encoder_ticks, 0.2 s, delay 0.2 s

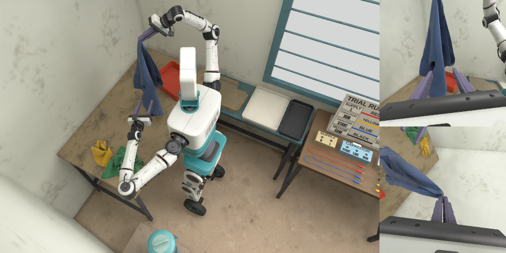R joints -26 136 89 84 117 -84 -78, 449 -162 1512, 71 41 -58, 40 43 81, 4. L joints 96 76 -94 144 -61 9 -17, 360 26 1206, 32 -94 -13, -93 -34 16, 64. Torso joints 407. Base. Camera -398 780 2596, 27 -44 -85, -88 -46 -4
1750,3594,3065,2998,3377,1098,1162,4,3140,2915,984,3682,1351,2147,1854,64,407,0,0,2048

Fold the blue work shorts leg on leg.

1739,3599,3051,2973,3362,1108,1144,0,3137,2926,986,3686,1353,2150,1851,64,407,-22,0,2067
